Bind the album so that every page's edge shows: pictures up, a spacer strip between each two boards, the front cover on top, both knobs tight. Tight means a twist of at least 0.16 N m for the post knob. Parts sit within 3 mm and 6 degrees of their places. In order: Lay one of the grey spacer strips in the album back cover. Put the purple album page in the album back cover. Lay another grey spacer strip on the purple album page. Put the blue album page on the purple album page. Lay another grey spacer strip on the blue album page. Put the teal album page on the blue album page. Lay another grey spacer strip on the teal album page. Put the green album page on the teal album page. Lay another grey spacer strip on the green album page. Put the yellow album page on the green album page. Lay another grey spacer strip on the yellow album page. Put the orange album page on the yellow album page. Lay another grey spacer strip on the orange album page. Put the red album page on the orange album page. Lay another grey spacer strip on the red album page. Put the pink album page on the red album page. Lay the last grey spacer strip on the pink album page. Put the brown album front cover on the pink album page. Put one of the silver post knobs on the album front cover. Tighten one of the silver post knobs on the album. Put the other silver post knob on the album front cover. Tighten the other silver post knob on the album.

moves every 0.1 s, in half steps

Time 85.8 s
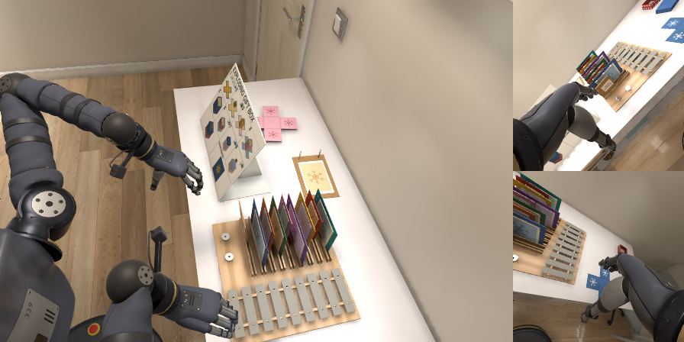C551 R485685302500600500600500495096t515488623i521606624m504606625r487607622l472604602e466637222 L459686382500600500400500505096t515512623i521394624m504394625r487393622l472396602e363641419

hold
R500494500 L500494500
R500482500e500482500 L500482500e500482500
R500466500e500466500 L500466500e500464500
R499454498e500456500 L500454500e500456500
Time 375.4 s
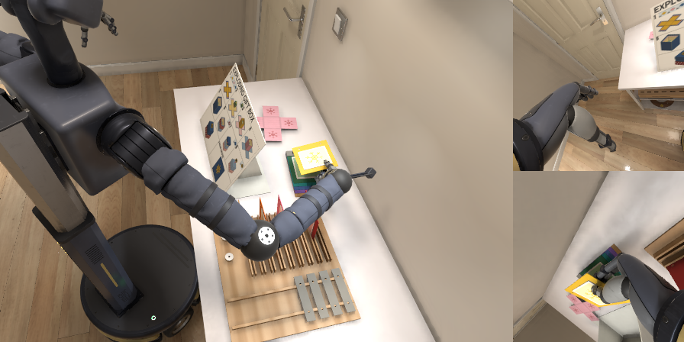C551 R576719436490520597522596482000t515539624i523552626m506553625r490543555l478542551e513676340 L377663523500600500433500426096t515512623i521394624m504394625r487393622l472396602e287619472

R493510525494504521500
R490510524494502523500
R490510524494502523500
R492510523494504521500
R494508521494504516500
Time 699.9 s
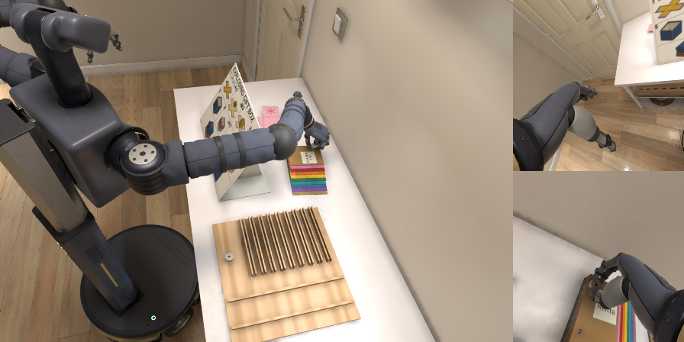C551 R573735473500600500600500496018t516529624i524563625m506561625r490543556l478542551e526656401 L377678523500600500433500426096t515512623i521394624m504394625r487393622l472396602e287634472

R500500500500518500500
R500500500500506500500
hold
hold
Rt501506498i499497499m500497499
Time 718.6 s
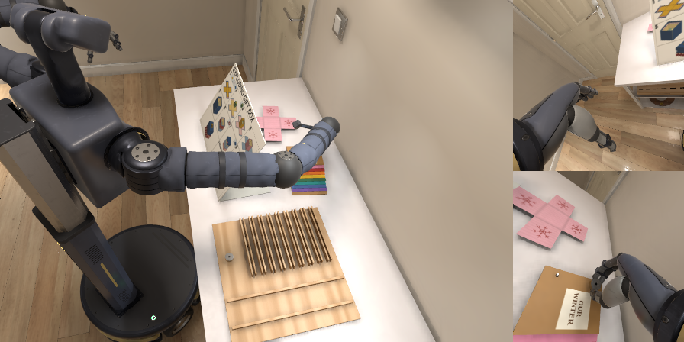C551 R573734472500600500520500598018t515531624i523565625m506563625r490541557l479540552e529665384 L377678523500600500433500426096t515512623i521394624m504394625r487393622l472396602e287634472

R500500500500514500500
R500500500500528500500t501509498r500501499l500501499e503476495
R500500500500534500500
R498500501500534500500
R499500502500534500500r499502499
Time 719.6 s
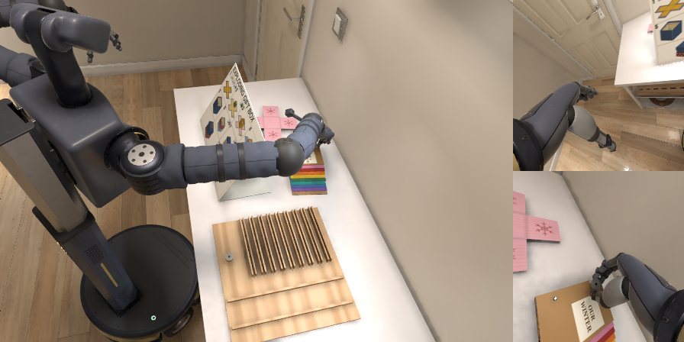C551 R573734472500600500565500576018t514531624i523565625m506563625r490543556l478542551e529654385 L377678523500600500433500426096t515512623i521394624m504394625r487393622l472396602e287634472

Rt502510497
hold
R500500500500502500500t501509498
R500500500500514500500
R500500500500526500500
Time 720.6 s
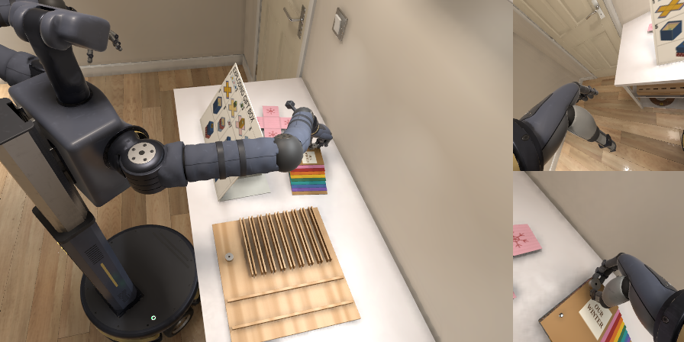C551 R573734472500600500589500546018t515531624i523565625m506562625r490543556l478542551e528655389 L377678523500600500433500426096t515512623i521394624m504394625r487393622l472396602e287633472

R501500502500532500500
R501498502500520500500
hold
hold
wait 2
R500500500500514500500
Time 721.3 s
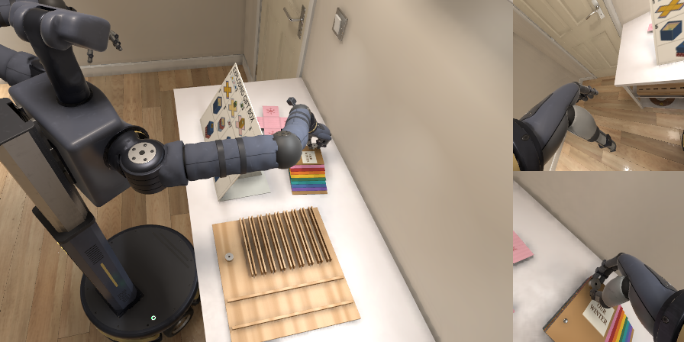C551 R573734473500600500593500536018t515531624i523565625m506562625r490543556l478542551e528655392 L377678523500600500433500426096t515512623i521394624m504394625r487393622l472396602e287633472

R500500500500528500500
R498500501500534500500
R498500501500534500500e492496529
R498500501500532500500
R500500500498532501500
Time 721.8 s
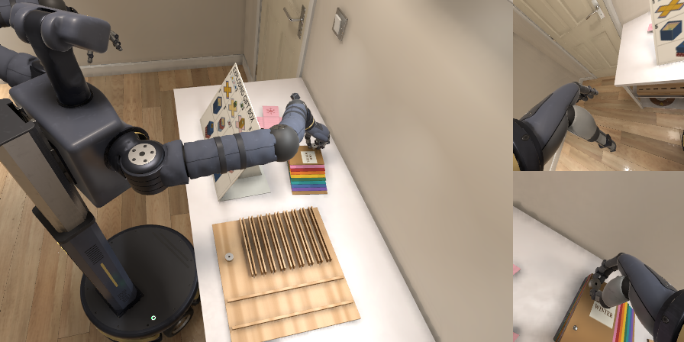C551 R573734473500600501600500508018t515531624i523565625m506563625r490543556l478542551e526655398 L377678523500600500433500426096t515512623i521394624m504394625r487393622l472396602e287634472

R500500500498532501500t500509498
R499500498500530500500
R499500498500520500500
hold
hold
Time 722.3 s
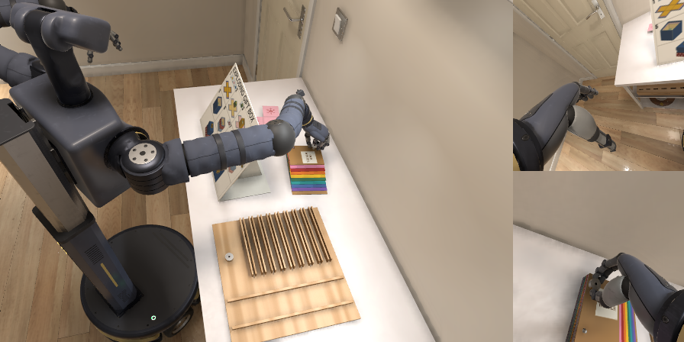C551 R573734473500600500599500487018t515531624i523565625m506563625r490543556l478542551e525656403 L377678523500600500433500426096t515512623i521394624m504394625r487393622l472396602e287634472

hold
R500500500
Rt500505499i500498500m500497499
Rt501500500i500501500m500499500
Rt500499500i500502500m500502500
Rt500497500i500503500m500503500
Rt500496500i500504500m500504500
Rt500492500i500508500m500509500r500499502l500499501
Rt500492500i500506500m500509500r501497503l501497503
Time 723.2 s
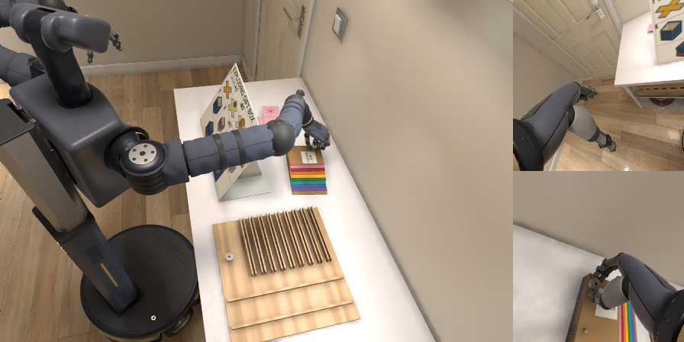C551 R573734472500600500599500487029t515526624i524571625m506568626r490543556l478541551e525656403 L377678523500600500433500426096t515512623i521394624m504394625r487393622l472396602e287634472

Ri500503500r500498506l501498505
Rr500499504
Rl500500502
R500500500500492500500r500500502l500501503
R500498500500476500500r500500502l500500504
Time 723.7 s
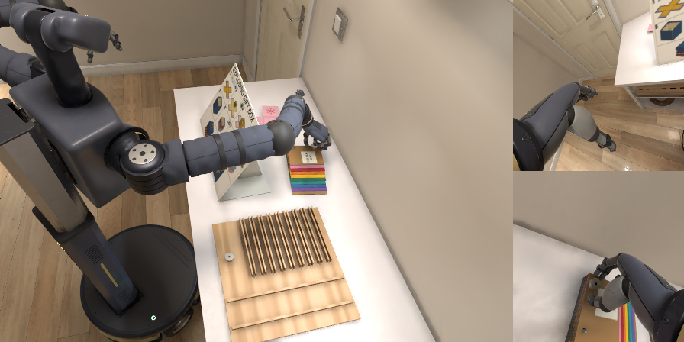C551 R573735473500600500599500489039t514520624i524574625m506575626r490541562l479539556e525656403 L377678523500600500433500426096t515512623i521394624m504394625r487393622l472396602e287634472

R500498500500466500500r500500502l500500503
R499498498500462500500r500500502e509490468
R499498498500460500500r500500502
R500498500502462499500r500500502
R500500500502462499500
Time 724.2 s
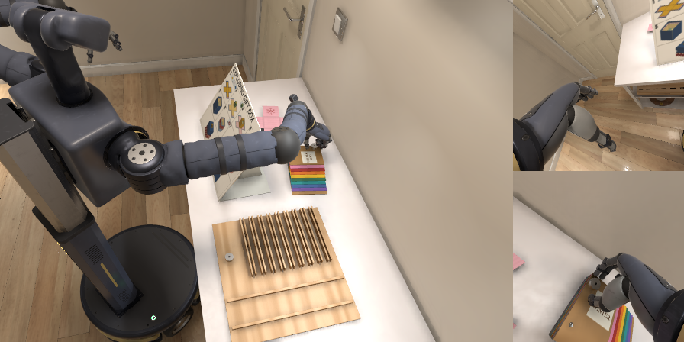C551 R573734472500600500597500523040t514520624i524574625m506575626r490540565l478539559e527655394 L377678523500600500433500426096t515512623i521394624m504394625r487393622l472396602e287633472

R500498500500462500500
R500500500500462500500
R500500500500462500500e503498476
R499500498500462500500
R502498499501462502500
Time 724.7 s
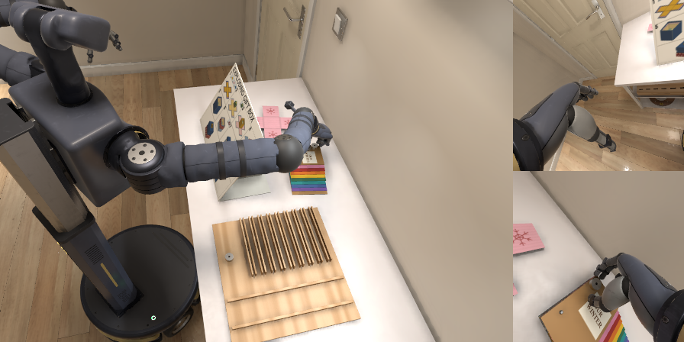C551 R572734473501600499583500556040t514520624i524574625m506575626r490540566l478539559e529655388 L377678523500600500433500426096t515512623i521394624m504394625r487393622l472396602e287633472

R502500499501462502500
R502500499502462499500
R501500498502460499500
R499500498500460500500
R500500500500462500500
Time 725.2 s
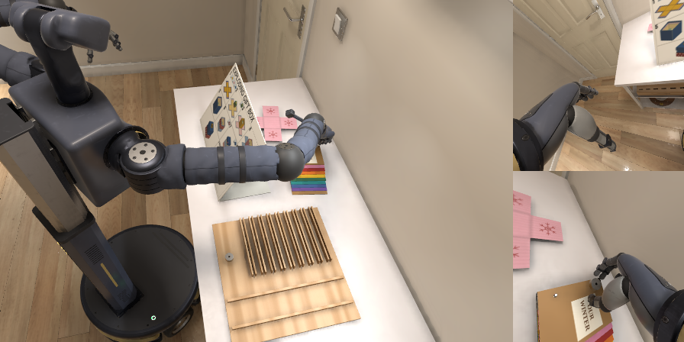C551 R573734472500600500558500582040t514520624i524574625m506575626r490540566l478539559e529658383 L377678523500600500433500426096t515512623i521394624m504394625r487393622l472396602e287633472

R500500500500462500500
R502498499500460500500
R499500498500460500500
R499500498500462500500
R500500500500462500500
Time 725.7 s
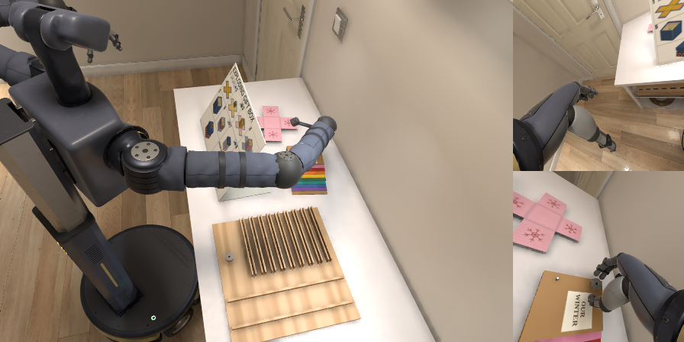C551 R573734472500600500526500597040t514520624i524574625m506575626r490540566l478539559e529664383 L377678523500600500433500426096t515512623i521394624m504394625r487393622l472396602e287633472

R500500500500460500500
R500502500500460500500
R500500500500460500500
R500500500499462498500
R500502500499462498500
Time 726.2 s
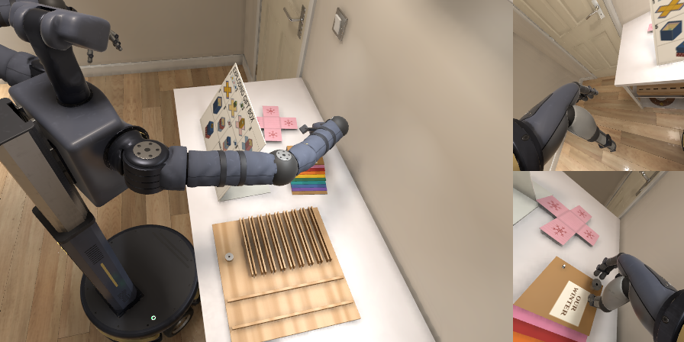C551 R573734472500600500490500600040t514520624i524574625m506575626r490540566l478539559e527670391 L377678523500600500433500426096t515512623i521394624m504394625r487393622l472396602e287633472

R502502499500462500500
R500500500500470500500
R498500501500484500500
hold
hold
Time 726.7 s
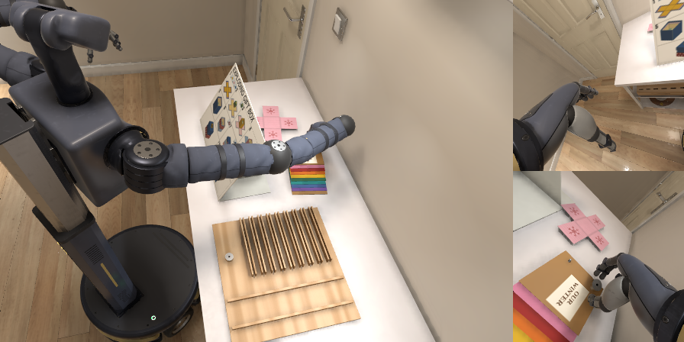C551 R572734472500600501469499595040t514520624i524574625m506575626r490540566l478539559e524672401 L377678523500600500433500426096t515512623i521394624m504394625r487393622l472396602e287633472

hold
hold
R502502501t501504500i500497500m500495500
R503502503t501505500i500496500
R501502502i500496500m500495500
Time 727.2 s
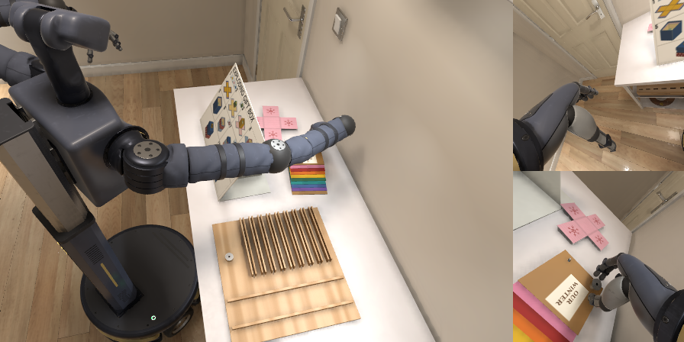C551 R573734473500600500470500595034t515523624i524571625m506571626r490540566l478539559e524672402 L377678523500600500433500426096t515512623i521394624m504394625r487393622l472396602e287633472

Rt500504500i500496500m500495500
Rt500504500i500496500m500495500
Rt500504500i500496500m500494500
Rt500504500i500496500m500494500
Rt500504500i500496500m500500499
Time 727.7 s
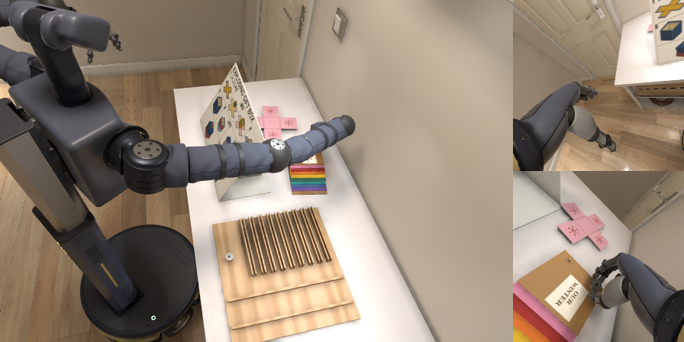C551 R573734473500600500470500595022t515528624i524565625m506565626r490540566l478539559e524672402 L377678523500600500433500426096t515512623i521394624m504394625r487393622l472396602e287633472

Rt500501500i500496500m500501499
Rt500499500i500496500
Rt500503499i500499500m500496499
R500500500500502500500t500509498i499497499m500494499r500500498l501500499
R502502499500514500500r500500497l501500497
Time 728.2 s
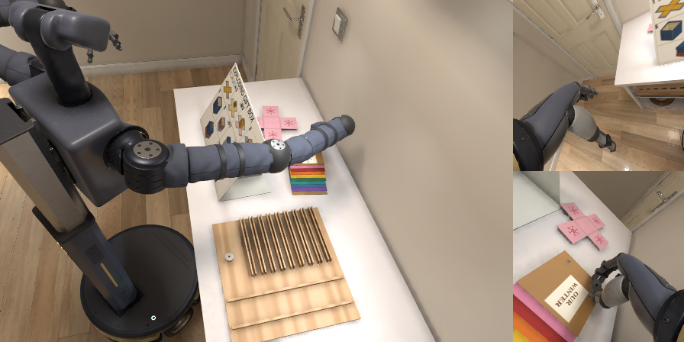C551 R573734473500600500471500596019t515530624i524563625m506564625r490540565l479539559e524672402 L377678523500600500433500426096t515512623i521394624m504394625r487393622l472396602e287633472

R502502499500528500500t500510498i499497499e516488449
R499502498500534500500t501510497m500495498r500500497l501500497
R500502500500534500500t501511497i499495499m500494498r500500497
R500504500500534500500t502511497i499494498m500493497l500500498
R500502500500534500500t502510497i499495498r500500497l500500498
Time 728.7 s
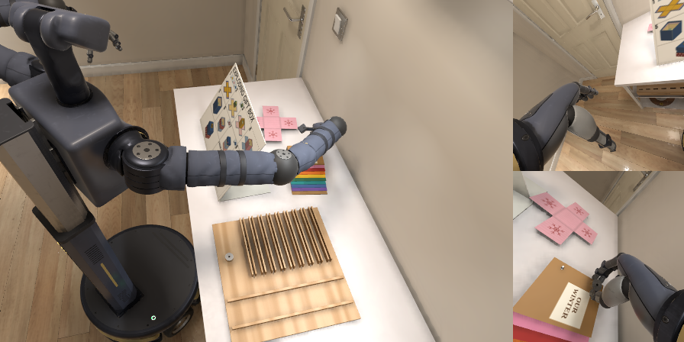C551 R573735473500600500502500600018t515531624i523562625m506564625r490540561l479539555e527669389 L377678523500600500433500426096t515512623i521394624m504394625r487393622l472396602e287633472

R500502500500534500500t502512497l500500498
R500502500500532500500t502513496i499495498m499492497r500501497l500501498
R500502500500520500500l500501498
hold
Rt501510497i500495499m500494498r500501499l500501499
Rt501512497m500493498
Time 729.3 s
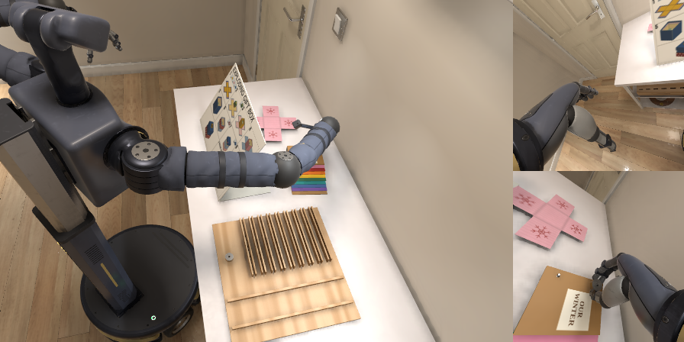C551 R573735473500600500520500598018t515531624i524563625m506564625r490541557l479541551e528666385 L377678523500600500433500426096t515512623i521394624m504394625r487393622l472396602e287633472

R500500500500502500500l500501499
R500500500500514500500t501513496m500493497r499501499
R500502500500528500500t501511497i499496499m500494498e502476491
R500502500500534500500t501508498i499497499r500501499
R500500500500534500500t502509498i499496499
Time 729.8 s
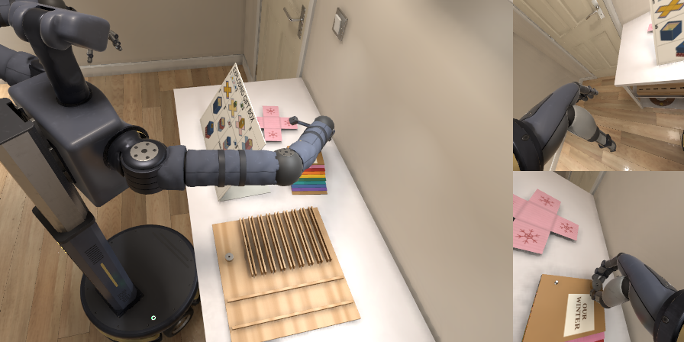C551 R573735473500600500539500592018t515531624i524563625m506564625r490543556l478542551e529662384 L377678523500600500433500426096t515512623i521394624m504394625r487393622l472396602e287633472

R500500500500534500500t502508498
R500500500500534500500t502510498e502470506
R500500500500534500500t501508498i499496499
R500500500500532500500
R500500500500520500500
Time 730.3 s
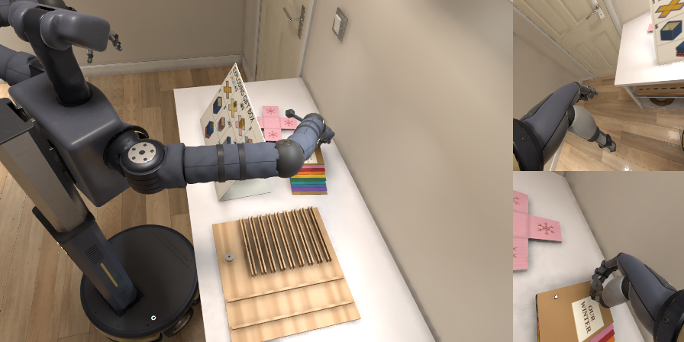C551 R573735473500600500564500577018t515531624i524563625m506564625r490543556l478542551e529656385 L377678523500600500433500426096t515512623i521394624m504394625r487393622l472396602e287633472

R500500500500508500500
hold
hold
hold
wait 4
R500502500500514500500
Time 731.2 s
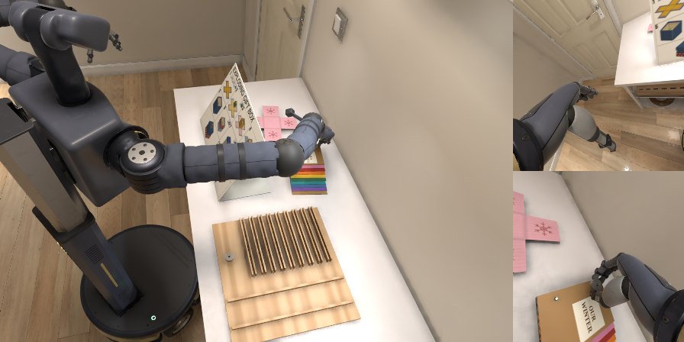C551 R573735473500600500566500576018t515531624i524563625m506564625r490543556l478542551e529655386 L377678523500600500433500426096t515512623i521394624m504394625r487393622l472396602e287633472

R500502500500528500500
R500500500500534500500
R500500500500534500500
R500500500500534500500
R500500500500534500500
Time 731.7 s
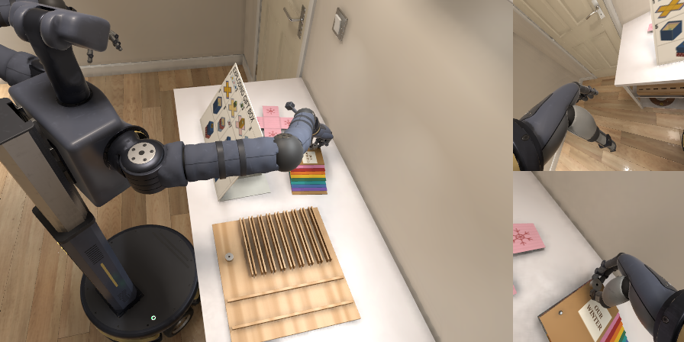C551 R573735473500600500585500552018t515531624i524563625m506564625r490543556l478542551e528654389 L377678523500600500433500426096t515512623i521394624m504394625r487393622l472396602e287633472

R500500500500534500500
R500500500500532500500
R500500500500520500500
R500500500500508500500t502509498
hold
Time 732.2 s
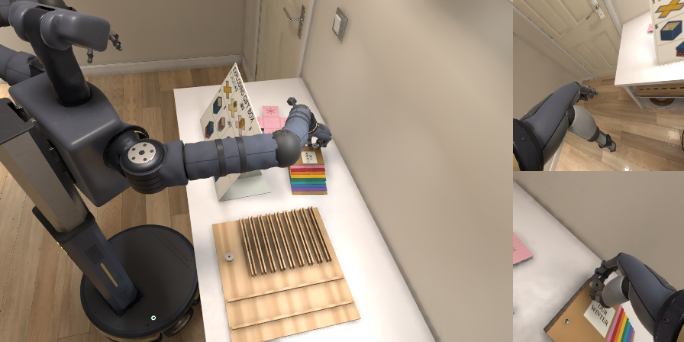C551 R573735473500600500594500535018t515531624i524563625m506563625r490543556l478542551e528654392 L377678523500600500433500426096t515512623i521394624m504394625r487393622l472396602e287633472

hold
R500500500500514500500
R500500500500528500500
R500500500500532500500
R500500500498532501500
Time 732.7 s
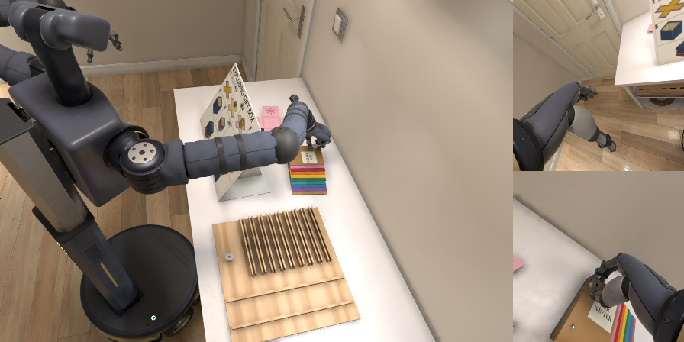C551 R573735473500600500599500517018t515531624i524563625m506563625r490543556l478542551e527655396 L377678523500600500433500426096t515512623i521394624m504394625r487393622l472396602e287633472

R498502501498532501500
R498502501500532500500
R498502501500534500500
R498500501500532500500t502510497m501494497
R498500501500520500500t502511497i498495499m501493497
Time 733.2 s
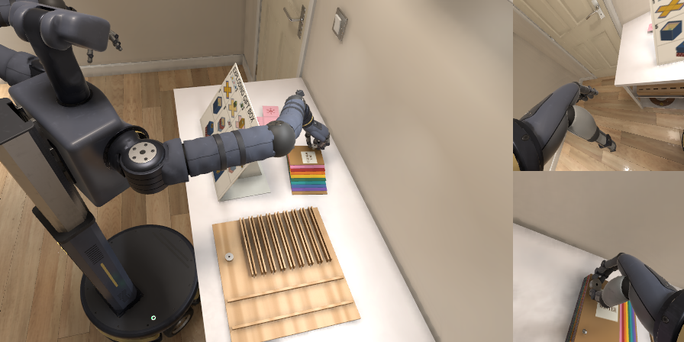C551 R573735473500600500599500488018t515531624i524563625m506564625r490543556l478542551e525657403 L377678523500600500433500426096t515512623i521394624m504394625r487393622l472396602e287633472

Rt502513496i498494498m500492496
Rt502508498i499496499m500494498
hold
Rt501508498
Rt501506498i499497499m500495498
Rt500502499i500499499m500498499
Rt500499500i500501500m500501500
Rt500498500i500502500m500502500
Rt500497500i500503500m500503500
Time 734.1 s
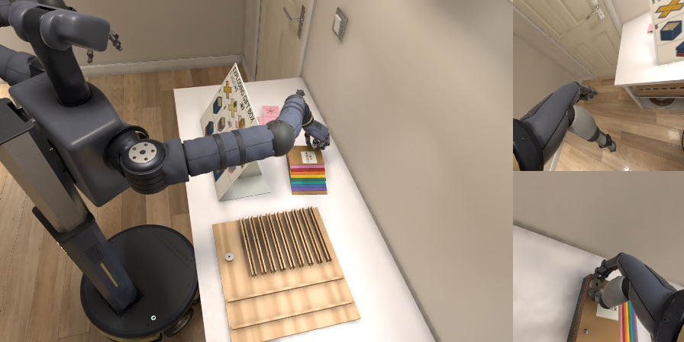C551 R573735473500600500599500487022t516529624i524565625m506566625r490543556l478542551e525657404 L377678523500600500433500426096t515512623i521394624m504394625r487393622l472396602e287633472

Rt500496500i500504500m500504500
Rt500491500i500509500m500510500r500500503l500499504
Rm500507500r500499504l500499503
Rr500498507l501498506
Rr500499504l500500503
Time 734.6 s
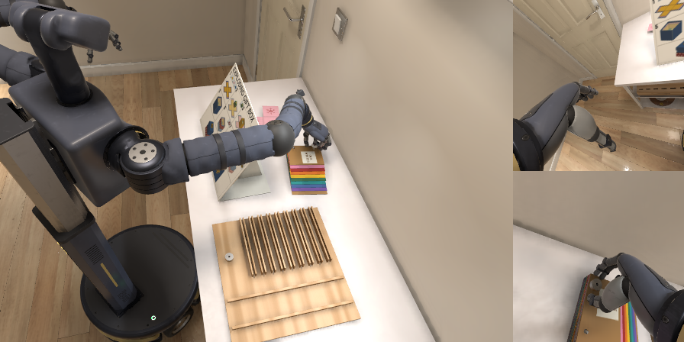C551 R573735473500600500599500487040t515520624i524575625m506574625r490541562l479540556e525657404 L377678523500600500433500426096t515512623i521394624m504394625r487393622l472396602e287633472

R500500500500496500500r499501503l500500503
R500500500500484500500r500500502l500500502e503492491
R502498499500470500500r500500502
R502496499500462500500
R501496498500462500500r500499501l500500501
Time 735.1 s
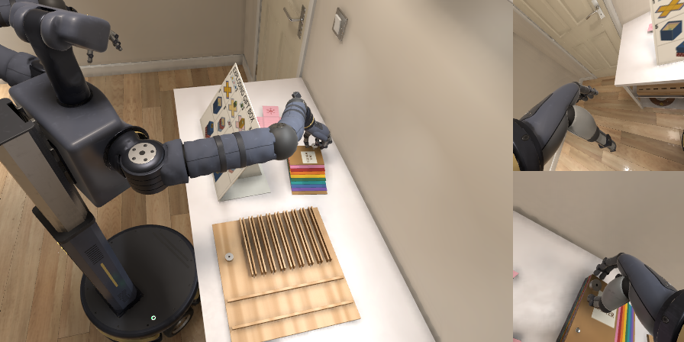C551 R573734473500600500600500510040t515519624i524575625m506574625r490541564l478540558e526655399 L377678523500600500433500426096t515512623i521394624m504394625r487393622l472396602e287633472

R499498498500462500500r500499501
R498500501500462500500r500499501e506494471
R500500500500462500500l501499501 Le500500500
R500500500500462500500r500500501
R501498498502462499500
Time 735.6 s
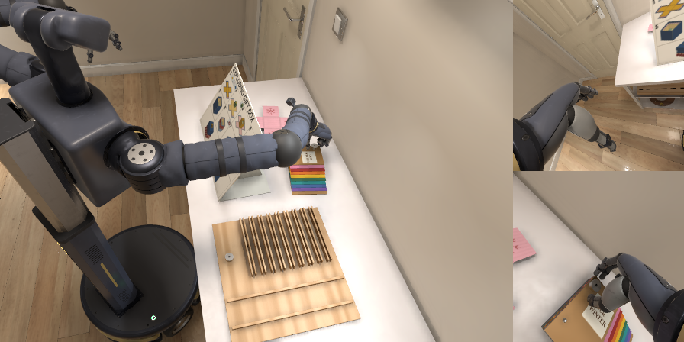C551 R573734473500600499590500543040t515519624i524575625m506574625r490540566l479539560e528654392 L377678523500600500433500426096t515512623i521394624m504394625r487393622l472396602e287633472

R499502498502460501500
R502500499501462502500
R500500500500462500500
R500498500500462500500
R501500498500462500500
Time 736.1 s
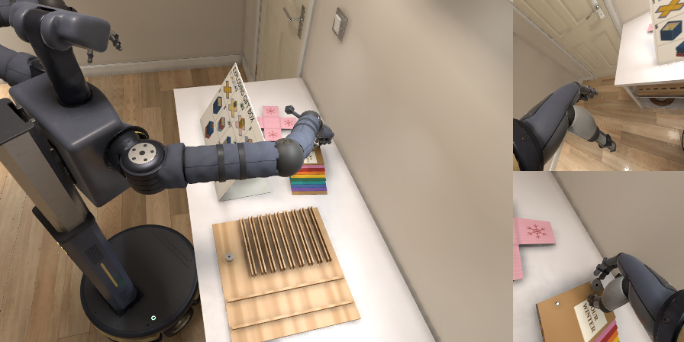C551 R573734473500600500569500572040t515519624i524575625m506574625r490540566l479539560e529656386 L377678523500600500433500426096t515512623i521394624m504394625r487393622l472396602e287633472

R501500498500462500500
R500500500502460499500
R502500499502460499500
R502502499500462500500
R500500500500462500500
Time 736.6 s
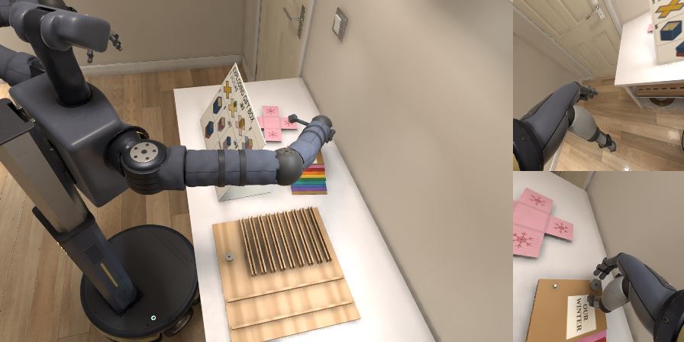C551 R573734473500600500540500592040t515519624i524575625m506574625r490540566l479539560e529661383 L377678523500600500433500426096t515512623i521394624m504394625r487393622l472396602e287633472

R500498500500460500500
R500498500500460500500
R498500501500460500500
R499502498500462500500
R500502500500462500500
